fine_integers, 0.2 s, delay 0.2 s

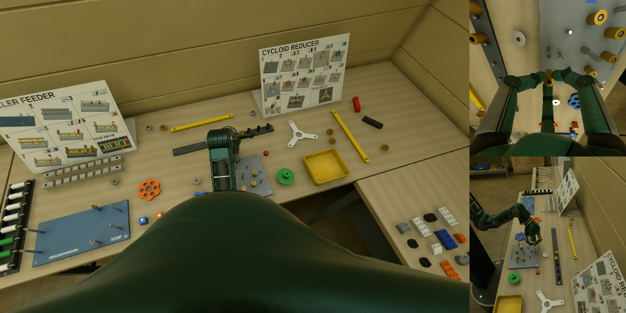R 476 -9 86, 1 1 -100, -96 29 -1, 11, tips 0 -12 152, 14 8 152, -11 6 151. Base. Camera 94 -5 792, 48 -4 -88, -8 -100 0
47615,-920,8590,-18667,25068,-52,1070,0,-1201,15181,1412,815,15210,-1094,632,15111,0,0,0

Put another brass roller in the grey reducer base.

42562,-1275,8574,-18571,25258,-3,0,0,263,14403,-682,-381,13920,584,-256,14043,6,1,2
